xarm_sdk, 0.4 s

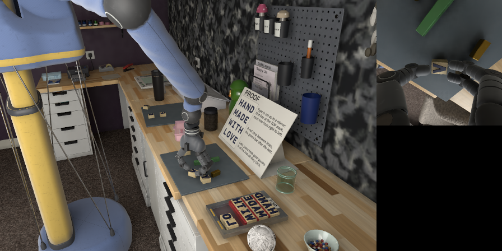R 448 -634 768, 0 0 -100, 48 -88 0, 36, tips 0 -30 159, 15 29 160, -15 29 160. Base. Camera -36 -1573 1460, 41 82 -41, 89 -46 -4
arm.set_servo_cartesian([448.0, -634.1, 768.1, -180.0, 0.2, 28.7])
arm.set_gripper_position(203)
arm.move_thumb(0.0, -30.3, 158.7)
arm.move_index(15.2, 28.7, 160.0)
arm.move_middle(-15.2, 28.5, 159.8)
base.move(0.0, 0.0, 0.0)

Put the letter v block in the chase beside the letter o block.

arm.set_servo_cartesian([447.8, -633.8, 767.7, -180.0, 0.1, 28.7])
arm.set_gripper_position(127)
arm.move_thumb(0.0, -25.3, 158.7)
arm.move_index(15.2, 21.7, 160.1)
arm.move_middle(-15.2, 21.5, 159.8)
